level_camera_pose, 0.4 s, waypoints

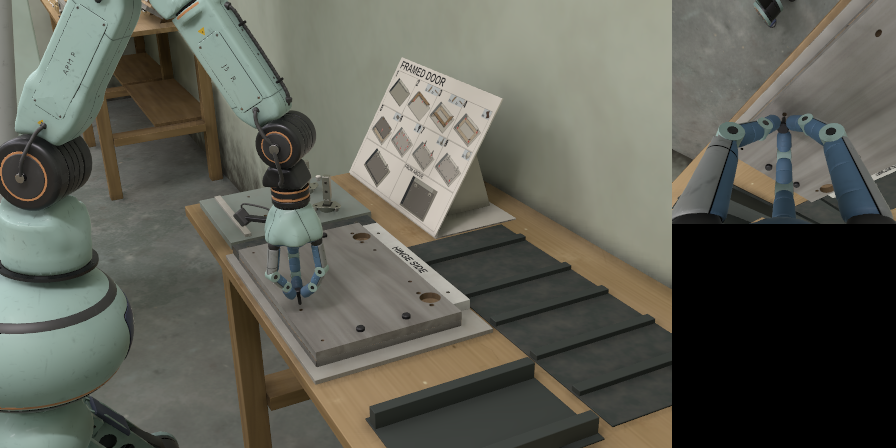R -96 639 1168, 0 100 0, 78 0 62, 9, tips 0 -13 147, 10 6 147, -10 6 146. Base. Camera 699, -2 41 91, 100 5 0
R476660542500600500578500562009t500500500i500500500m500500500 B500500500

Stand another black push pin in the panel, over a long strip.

R476661542496600500578503562000t500508496i490495494m510494495
